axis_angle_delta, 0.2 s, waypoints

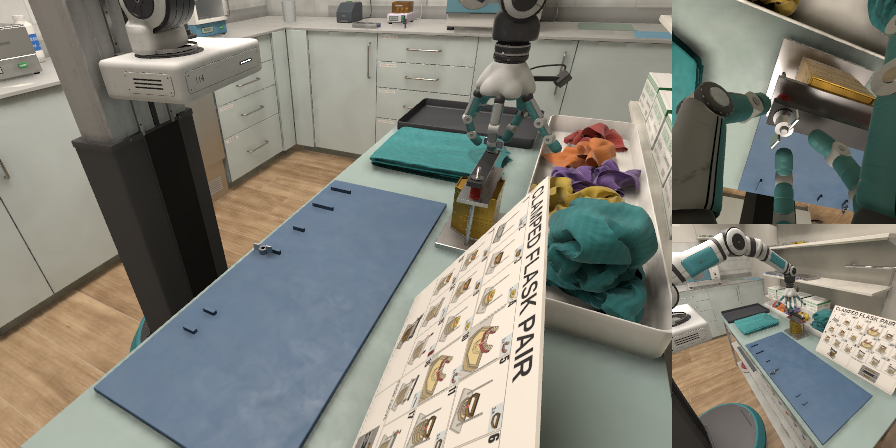R 763 73 189, 0 0 -100, -69 -73 0, 47, tips 0 -32 147, 110 -36 132, 19 25 146, -19 25 147, -111 -36 131. Base. Camera 739 -759 496, -31 78 -54, 94 35 -4

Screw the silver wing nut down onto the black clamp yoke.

position: 0.0 -0.1 0.0; gripper: 5.0; thumb: 0.0 -0.1 0.0; index: 0.3 -0.1 -0.3; middle: 0.1 0.1 0.0; ring: -0.1 0.1 0.0; little: -0.1 0.0 -0.2
base: 0.0 0.0 0.0
